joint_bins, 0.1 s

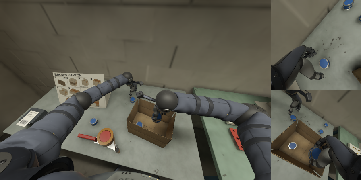R joints 69 29 -79 129 54 -109 106, 388 -60 1025, -24 6 -97, 94 -24 -25, 47, tips 15 15 124, 21 75 125, 5 79 126, -13 72 122, -27 73 109. L joints 59 19 -67 60 51 -66 24, 650 119 880, -26 7 -96, -93 25 27, 75, tips 15 -2 124, 21 -92 125, 4 -92 125, -13 -93 122, -27 -93 108. Torso joints 784. Base. Head 9 47. Camera 130 14 1495, 67 11 -73, 16 -99 0

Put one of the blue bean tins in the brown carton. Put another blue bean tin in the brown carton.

128 128 128 127 128 128 128 85 128 128 128 128 128 128 128 128 128 128 128 128 128 128 128 128 128 128 128 128 128 127 200 128 128 128 128 128 128 128 128 128 128 128 128 128 128 128 127 128 128 128 128 128
